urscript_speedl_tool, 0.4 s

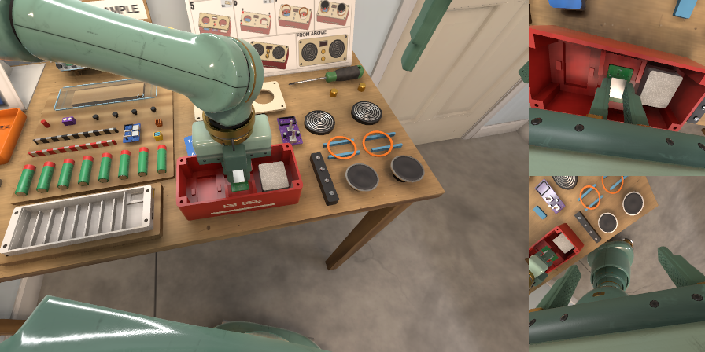R 214 159 237, 0 100 0, 99 0 -17, 110. L -48 390 245, 0 100 -1, 99 0 16, 19. Base. Camera 447, 0 85 52, 100 0 0

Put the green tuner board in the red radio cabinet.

speedl(in_tool([0.000, 0.000, 0.000, 0.00, 0.00, 0.00]), a=5) # right
rq_move(0) # right
speedl(in_tool([-0.002, 0.000, 0.025, 0.00, 0.00, 0.00]), a=5) # left
rq_move(255) # left
set_base([0.000, 0.000, 0.000])
